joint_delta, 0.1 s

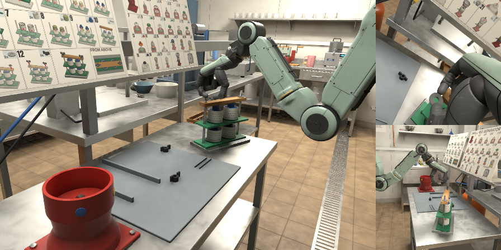R joints 33 13 124 4 -100 -5, 525 -253 223, 1 0 -100, 89 -45 1, 10, tips 23 35 129, 24 74 131, 8 53 78, -14 51 70. Torso joints 680. Base. Camera 424 715 442, 17 -93 -31, -98 -19 4

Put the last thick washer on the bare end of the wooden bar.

R529563453514476484490t500502498i501495498m500500500r500499500 B500500500
